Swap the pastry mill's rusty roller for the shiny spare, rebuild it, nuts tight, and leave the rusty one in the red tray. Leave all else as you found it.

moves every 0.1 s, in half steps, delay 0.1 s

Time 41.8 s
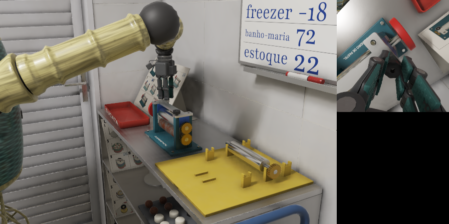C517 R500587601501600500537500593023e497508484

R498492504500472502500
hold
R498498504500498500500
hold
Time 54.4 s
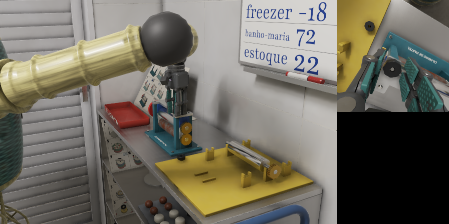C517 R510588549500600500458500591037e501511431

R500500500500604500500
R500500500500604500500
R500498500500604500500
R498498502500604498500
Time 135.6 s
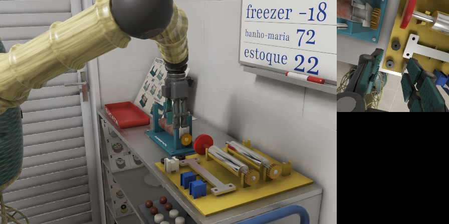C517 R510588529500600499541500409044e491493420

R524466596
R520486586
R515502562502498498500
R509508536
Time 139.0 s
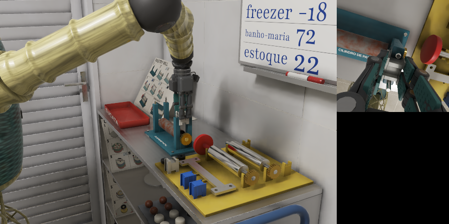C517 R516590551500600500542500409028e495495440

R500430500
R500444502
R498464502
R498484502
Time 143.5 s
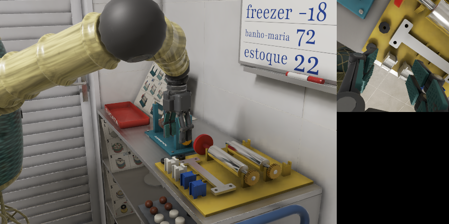C517 R509596511500600500572500431062e488503399

R497470570500462500500
R495472570500464500500
R495470572502464500500
R495470572502462500500
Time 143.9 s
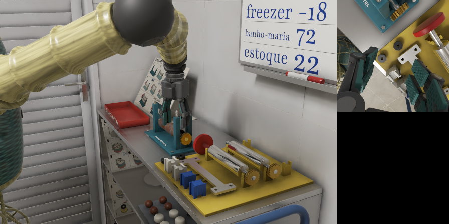C517 R508589527500600500589500454062e491498413

R495472570500462500500
R497474572500464500500
R495480572500464500500
R495486570500462500500
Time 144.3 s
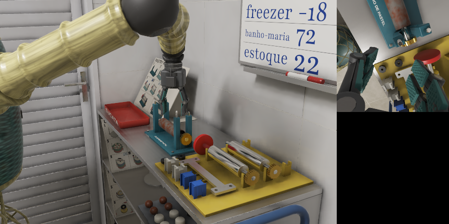C517 R507584542500600499598500481062e494495428

R495494568502462500500
R497502570502462500500
R495510570500464500500
R495516570500464500500
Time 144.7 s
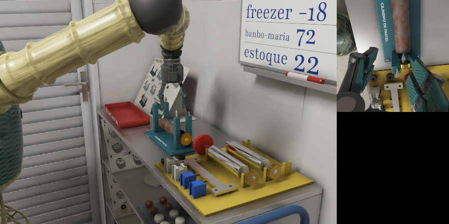C517 R506584557500600499600500510062e496496442

R495524572502462500500
R497528570502464500500
R497526558502470500500
R497518542502478498500
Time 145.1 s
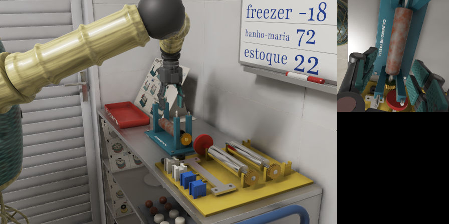C517 R506589571499600499594501533062e498500454

R498508524502486498500
hold
hold
R500500500500500500500
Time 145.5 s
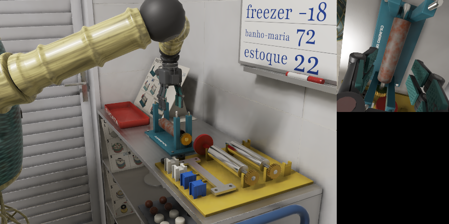C517 R505590575500600500591500541062e499502460

hold
R498510500
R498528498e506518502
R500552498e510530504
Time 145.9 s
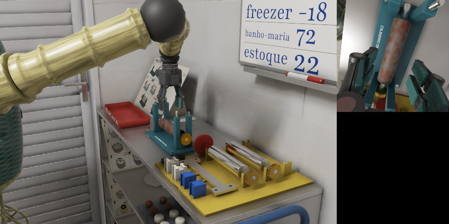C517 R505592575500600500591500542062e499502460

R500576500
R498588502
R498586502
R498568500
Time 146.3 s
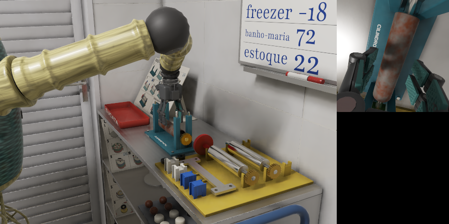C517 R505611575500600500591500541062e502512463

R498544500
R500520500
R500506500
hold
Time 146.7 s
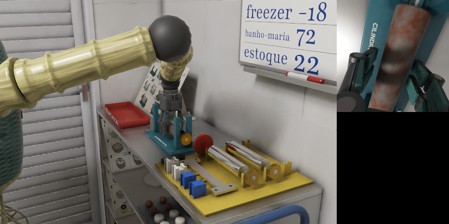C517 R505617575500600500591500541062e503515464

hold
R500500500500500500470
hold
hold
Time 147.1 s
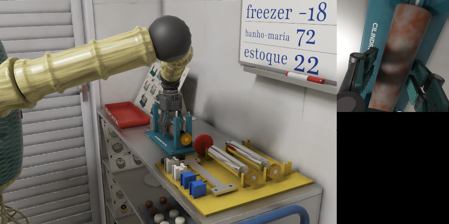C517 R505617575500600500591500541046e503515464

hold
hold
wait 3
R498484500
R498466500
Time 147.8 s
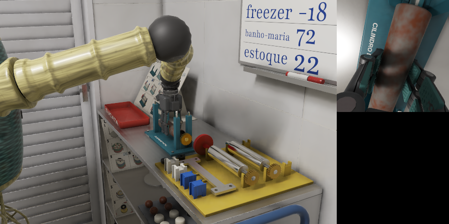C517 R505617575500600500591500541043e503515464

R500438502
R500414502
R498406502
R498410500
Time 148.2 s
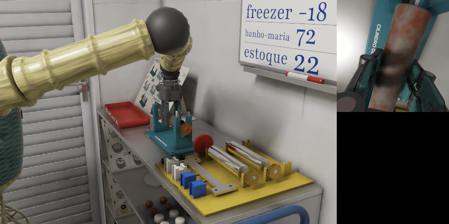C517 R505604575500600501591500541043e501510462

R500414500
R500416500
R500432500
R498452500
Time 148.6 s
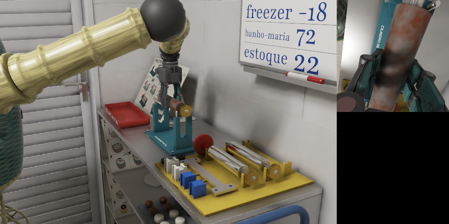C517 R505586575500600500591500541043e498500459

R498474502
hold
hold
hold
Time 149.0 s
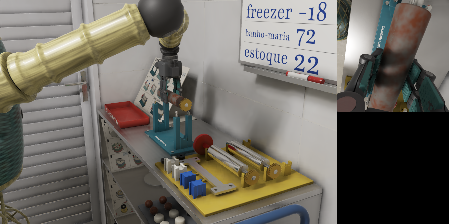C517 R505583575500600500591500541043e498499459

hold
hold
hold
R498492500
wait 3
R498476500
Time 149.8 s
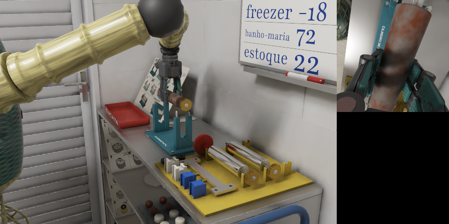C517 R505583575500600500591500541043e498499458

R496458504
R484452520
R469458539
R457478563
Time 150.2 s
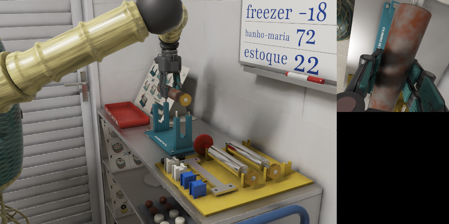C517 R503576578500600501591500541043e496496462

R445498581
R438508587498502500500
R436508587
R438508585
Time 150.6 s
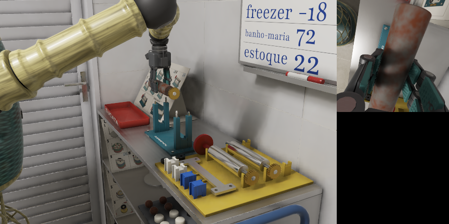C517 R491576595499600499591501540043e492495481

R438508585502500498500
R440508587
R438512589
R438518585500502500500
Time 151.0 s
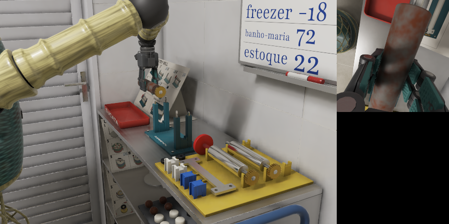C517 R478579614500600500591500540043e486497500

R440526583
R443534581
R447544577
R447552573
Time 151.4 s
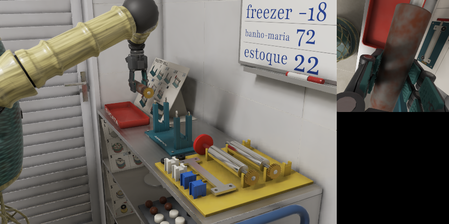C517 R465587632500600499592501539043e478504519

R451556569
R451558567502502498500
R453558569
R453558569
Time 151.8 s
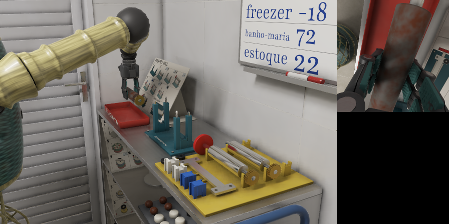C517 R455600648500600499592500539043e469514536

R455556563
R465540547
R477524530
R492508514
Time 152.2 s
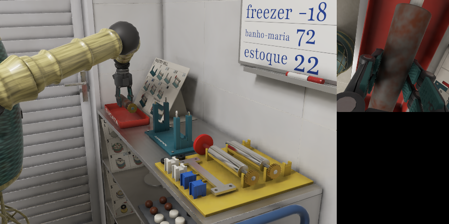C517 R446612661500600499592500539043e461523547

R498498502
hold
hold
hold
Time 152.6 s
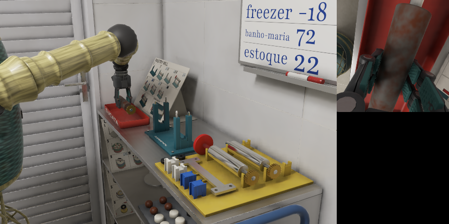C517 R445613662500600500592500539043e461523547

hold
hold
R502494498
hold
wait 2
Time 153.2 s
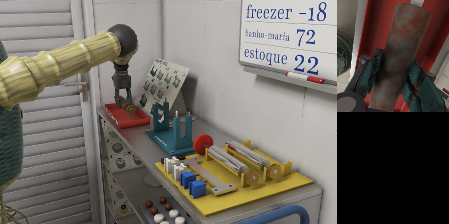C517 R446613662500600500592500539043e461524547

R498510500
R498528500500502500500
R498544500
R500548498
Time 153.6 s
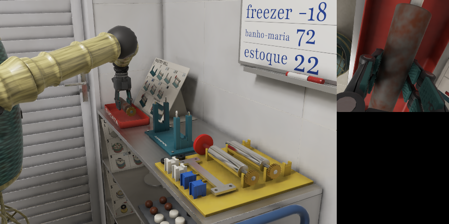C517 R445618662500600500593500538043e461527548

R500538498
R500520498
R498506498
R498502498
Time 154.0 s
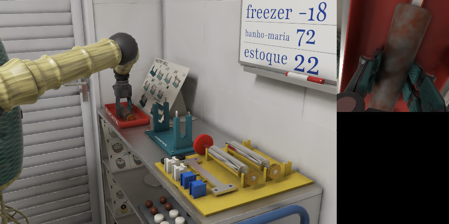C517 R446625662500600500593500538043e461531549

hold
hold
R498498498
R498502498500500500515
R500500498
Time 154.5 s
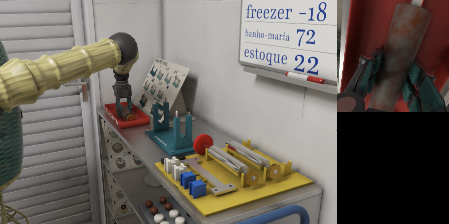C517 R446625662501600500593499538043e461531549

hold
hold
R500496500
R498482500
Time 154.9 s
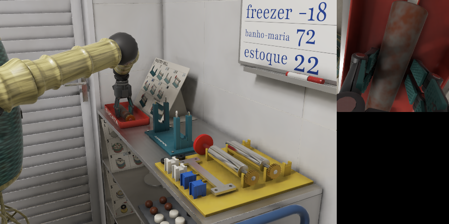C517 R446625662500600500593500538058e461531549

R500462500500500500504
R502436500
R504418496
R516420476e517448472
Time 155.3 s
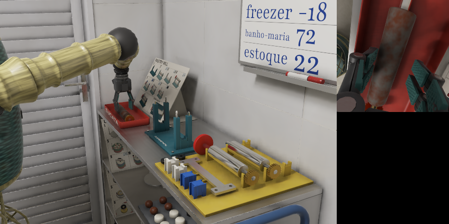C517 R446615661500600500593499538062e461526547

R533434455e531446457
R553446435e547452437
R563458423e555460427
R565464419498498502500e553464423
